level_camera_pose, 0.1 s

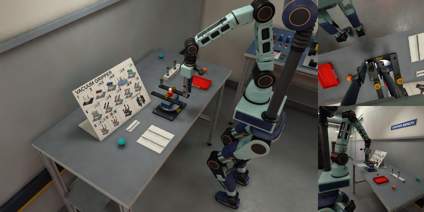R 162 861 1124, 1 100 0, -54 1 -84, 34. Base. Camera 1857, 0 65 76, 100 0 0
R540715531501600500446501416034 B500500500

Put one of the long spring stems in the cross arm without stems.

R540708531500600500446500416034
